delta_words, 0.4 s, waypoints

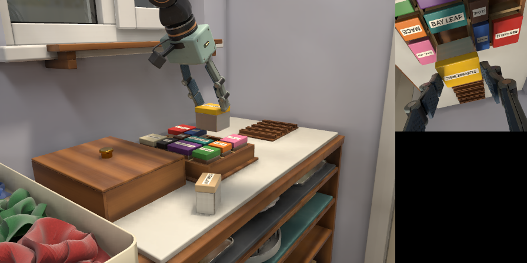R 26 140 769, 30 87 40, -79 -1 62, 64. Camera 1080, -1 27 96, 100 3 0

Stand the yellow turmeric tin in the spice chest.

R right 1 down 6 near 7 cw 2 close 10
